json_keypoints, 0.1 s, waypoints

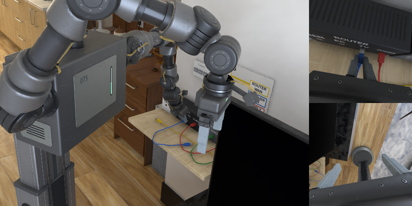R 521 -76 1331, 0 0 -100, 0 -100 0, 110. L 153 768 850, 23 45 -87, 89 -45 0, 14. Base. Camera 700 -788 1781, -38 81 -46, 89 45 6
{"right": {"points": [521.4, -75.9, 1451.3, 521.3, -11.0, 1331.2, 521.3, -141.0, 1331.3]}, "left": {"points": [125.7, 714.8, 953.9, 168.1, 760.8, 850.1, 137.8, 776.0, 850.0]}, "base": [0.0, 0.0, 0.000]}

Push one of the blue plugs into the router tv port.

{"right": {"points": [521.8, -76.8, 1451.4, 521.7, -11.9, 1331.4, 521.7, -141.9, 1331.5]}, "left": {"points": [127.0, 716.9, 953.6, 163.2, 766.1, 849.8, 145.3, 775.1, 849.8]}, "base": [0.0, 0.0, -0.001]}
